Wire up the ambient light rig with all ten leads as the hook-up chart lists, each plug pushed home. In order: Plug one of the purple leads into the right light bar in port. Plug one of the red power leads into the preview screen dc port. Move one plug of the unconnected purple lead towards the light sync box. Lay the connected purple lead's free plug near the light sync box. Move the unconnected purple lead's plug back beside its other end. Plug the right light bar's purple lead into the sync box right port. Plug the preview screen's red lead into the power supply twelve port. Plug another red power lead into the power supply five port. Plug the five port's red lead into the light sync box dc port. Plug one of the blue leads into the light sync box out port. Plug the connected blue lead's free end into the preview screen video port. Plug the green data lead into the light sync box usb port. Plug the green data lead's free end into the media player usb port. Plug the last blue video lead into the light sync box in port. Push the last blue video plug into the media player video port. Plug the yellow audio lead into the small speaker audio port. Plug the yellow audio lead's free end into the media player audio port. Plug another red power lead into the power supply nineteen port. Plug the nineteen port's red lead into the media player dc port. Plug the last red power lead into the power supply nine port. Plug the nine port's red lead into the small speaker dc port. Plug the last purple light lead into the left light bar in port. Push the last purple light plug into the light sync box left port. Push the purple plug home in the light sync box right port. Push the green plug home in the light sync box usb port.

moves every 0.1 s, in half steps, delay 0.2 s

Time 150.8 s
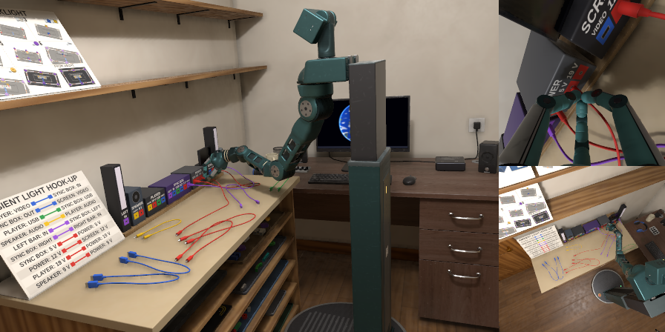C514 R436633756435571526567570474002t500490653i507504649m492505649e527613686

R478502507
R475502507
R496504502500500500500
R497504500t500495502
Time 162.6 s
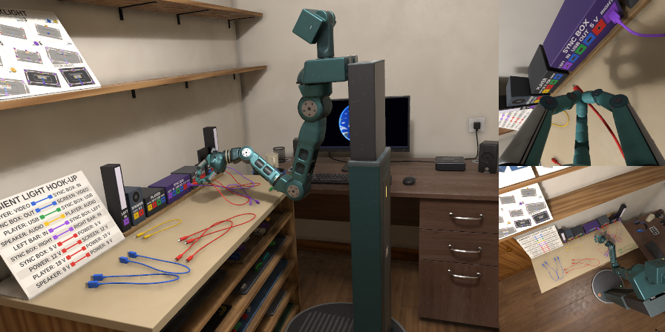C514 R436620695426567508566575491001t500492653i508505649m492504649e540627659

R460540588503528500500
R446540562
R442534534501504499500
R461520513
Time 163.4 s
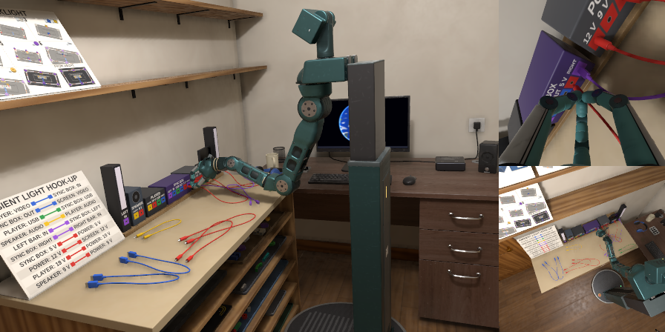C514 R425631719431567528562574476001t500492653i508505649m492504649e530623665

R497502500501500501500
R497506500503498503500
R496506499504496504500
R494502500
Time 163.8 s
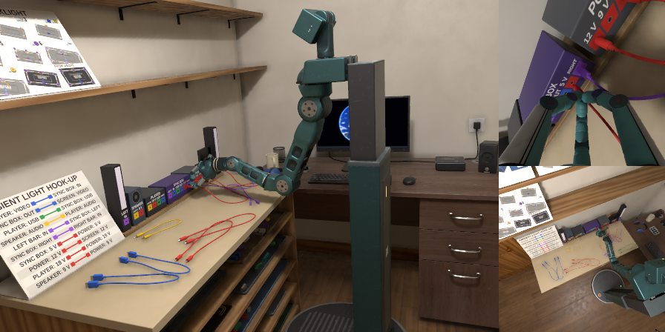C514 R424631719430566528562575477001t500492653i508505649m492504649e530623665

R490500502
R489500503
R490500505
R490500505
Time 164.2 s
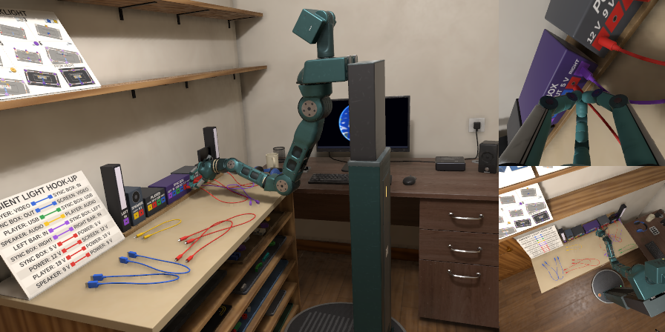C514 R423632719429565528561576479000t500492653i508505649m492504649e530622665

R487500505t500495499
R486500503t500493498
R483500504t500492497
R482500505t500497500
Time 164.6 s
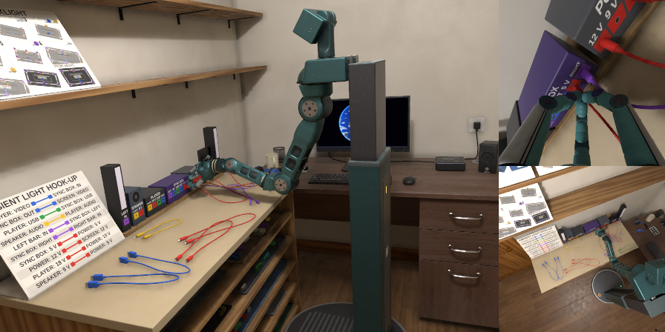C514 R422632720429565528561576479002t500491652i508505649m492504649e528622666

R482500505t500502501
R483500504t500504502
R483500504
R480498504
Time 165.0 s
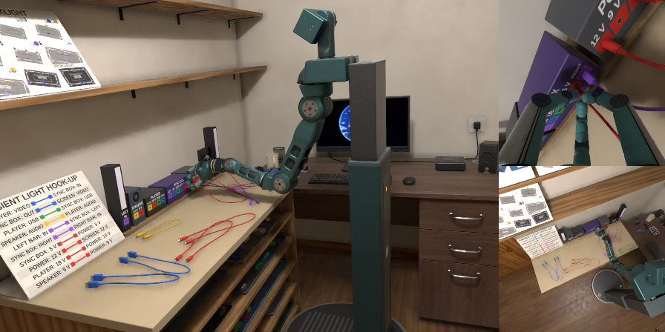C514 R421632720430565528562576478004t500487652i508505649m492504649e527621667

R496504502500500500500
R494502500
R494504500
hold
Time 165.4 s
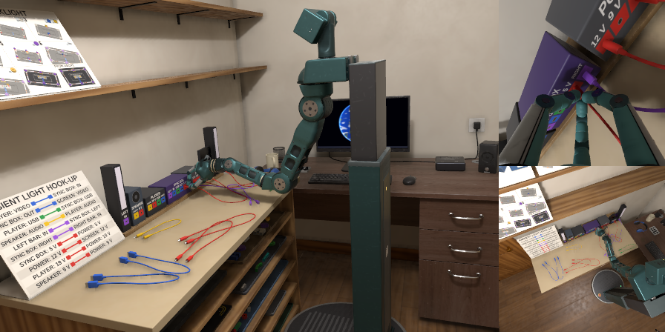C514 R421632720430565528562576478003t500489653i508505648m492504648e527621667

hold
hold
Rt500495500i505503504m495503504
R493500499501498501500t500489500i513508505m486508505
Rt500489500i516509505m483510505
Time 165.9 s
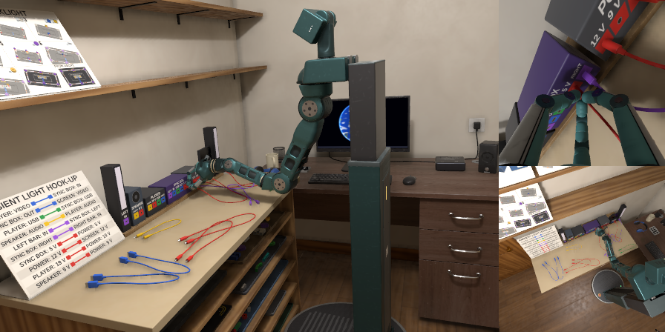C514 R421632720430565528562576478003t500489653i508505648m492504648e527621667

Ri516509504m487507503
Ri512507502m497502500
Rm502499499
R503500503
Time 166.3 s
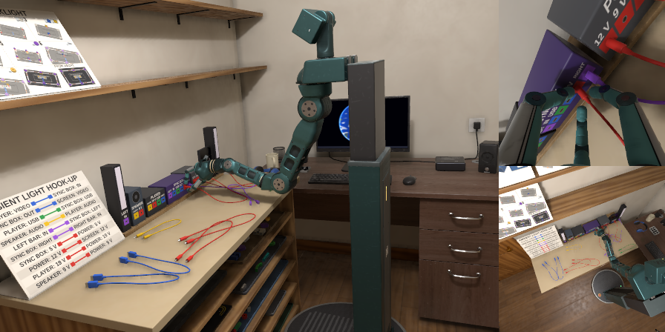C514 R419632720429565528561576479032t500478653i521512653m477513653e527621667

R511492500i505503501
R521482492503500500500i503502501
R522474476527496492500i502501500
R515474463554490482500i496498499
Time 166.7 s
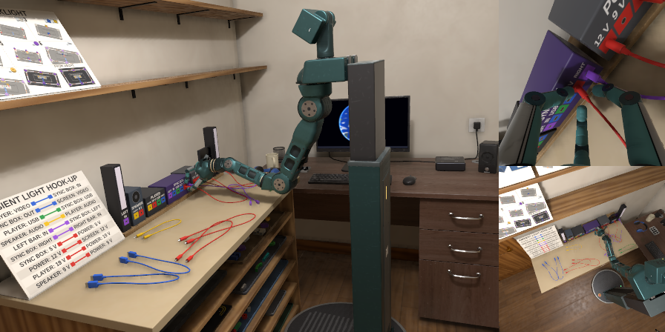C514 R421631720429565528561576480034t500477653i525515654m480512653e527621667

R507480452570486477500i494497499
R502484448574484476500i494497499
R499486445575484474500
R499488442574482473500
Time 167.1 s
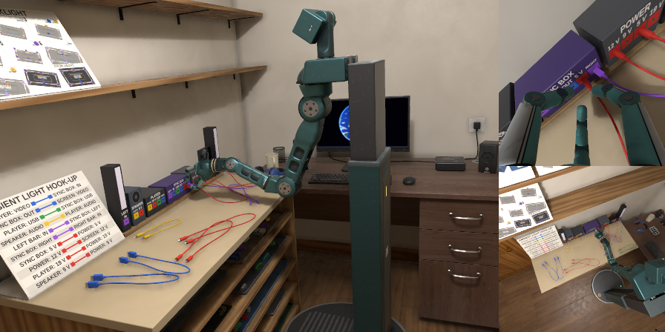C514 R424626712434558548571569515032t500477653i523513653m480512652e531624661

R499490439574482473500
R499488439575482474500
R500488435575480477500
R500486435575480477500
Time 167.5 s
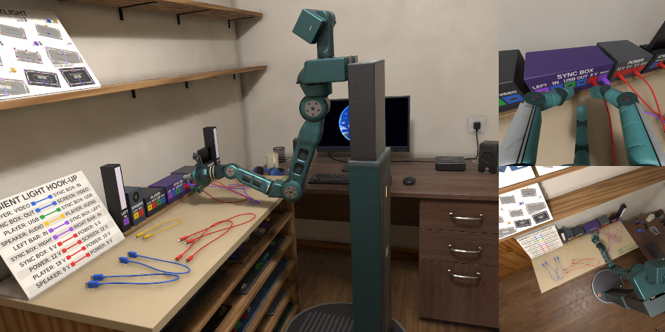C514 R424623700436537568577533555030t500477653i520512653m480512652e535626654

R500488435575480477500
R500490435575480477500
R499490434576478480500
R496490434576478480500
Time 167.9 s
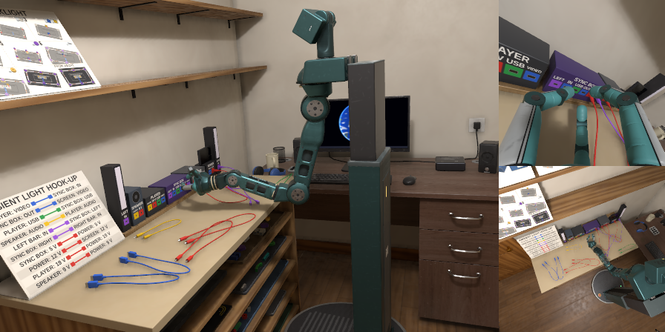C514 R424619686430508571569482570030t500477653i520512653m480512652e539628650

R494490432577480481500
R494490432576480483500
R494492432577478484500
R496490434577478487500
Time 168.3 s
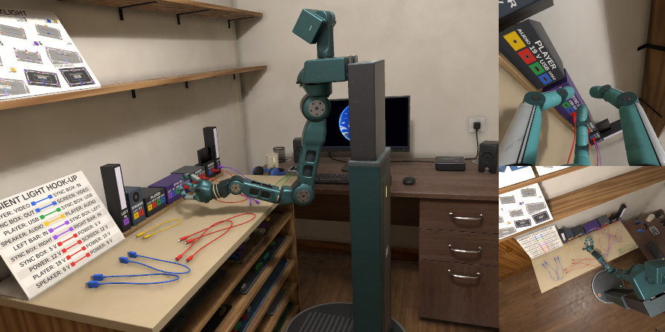C514 R423616670419481556553436555030t500477653i520512653m480512652e543628647

R496490431577478487500
R496490431577480490500
R494488429579480491500
R493488431579480491500
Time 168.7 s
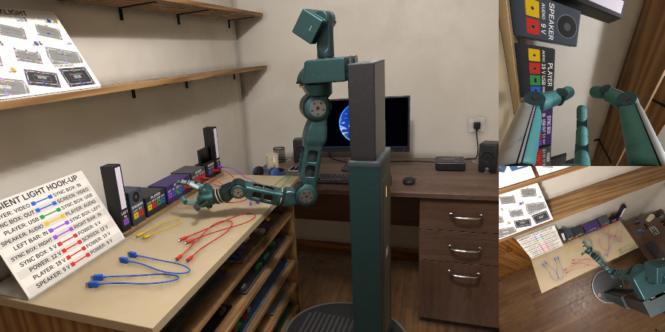C514 R421613655410466525539409516030t500477653i520512653m480512652e545629646

R493486431579480494500
R494488432579480494500
R496488431579480497500
R494486429579480497500
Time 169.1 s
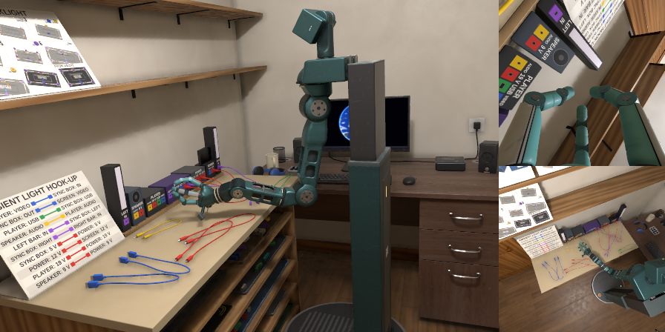C514 R420611639406466490535412467030t500477653i520512653m480512652e545629645

R497486427581482498500
R497484424579482500500
R496484425579484500500
R494484424581484501500
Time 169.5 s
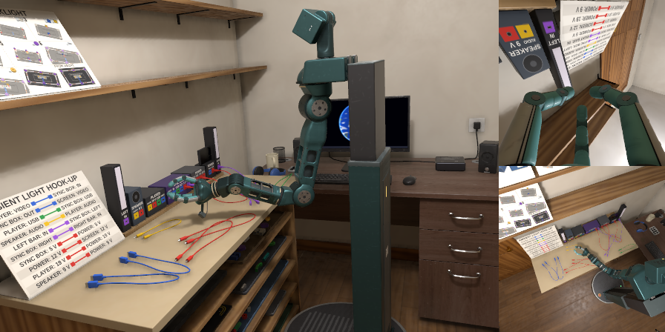C514 R419609622409483461541444428030t500477653i520512653m480512652e542628644

R494486424579484502500
R494486424579484502500
R494486424581486501500
R493484425581488501500
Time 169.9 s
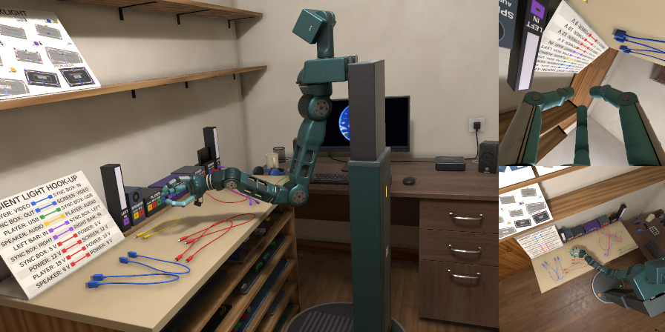C514 R418606605415510449551494414030t500477653i520512653m480512652e535626639

R493484428581490501500
R494486429581490501500
R497488432582492499500
R496490436582494497500
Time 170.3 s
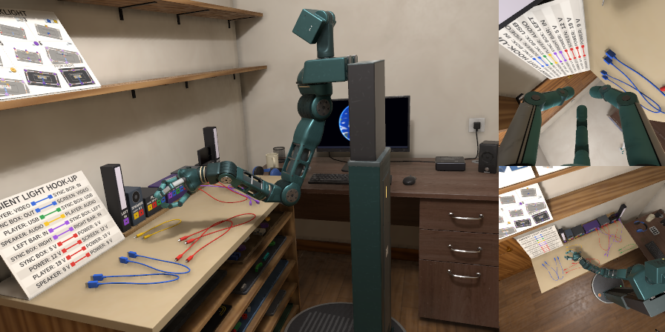C514 R417604589419540457558543431030t500477653i520512653m480512652e526621630

R495490441579494494500
R495492446573494494500
R496496466547496497500
R498500490517498499500
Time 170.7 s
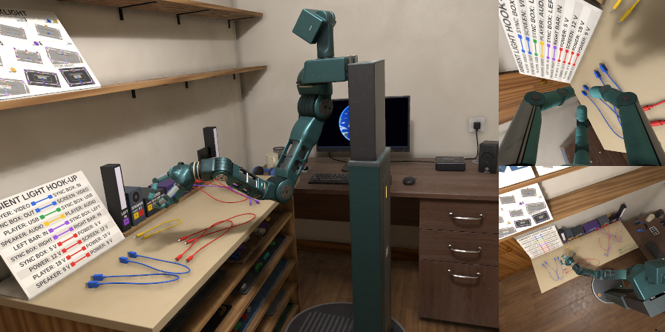C514 R416602577422560484562572470030t500477653i520512653m480512652e519613617

R499500501
hold
R500500500
R501508499e500508500
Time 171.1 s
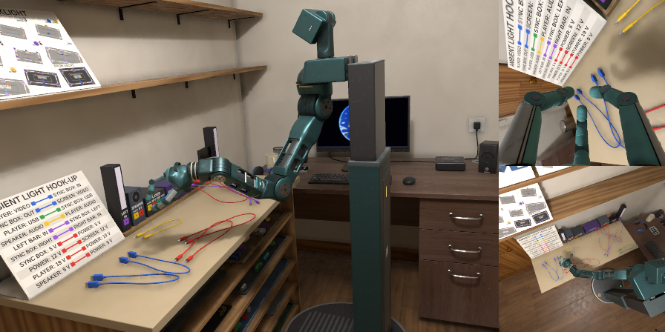C514 R416602574423563492563575481030t500477653i520512653m480512652e517610612

R500524500e500524500
R501540501e500538500
R500550503e501544501
R500550500e501542501
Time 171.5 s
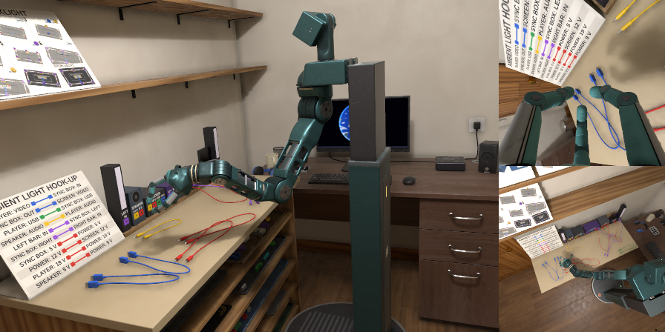C514 R416605574423563492563575481030t500477653i520512653m480512652e517612612

R500544500e500540500
R500538500e499538499
R500536500e499538499
R500528500e496536496
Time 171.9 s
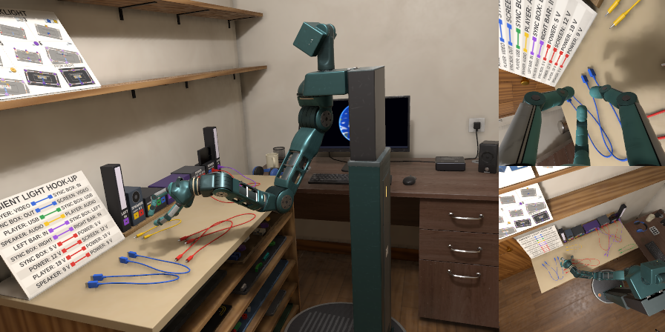C514 R416616574423563492563575481030t500477653i520512653m480512652e517621612

R500514500e496524496
hold
hold
hold
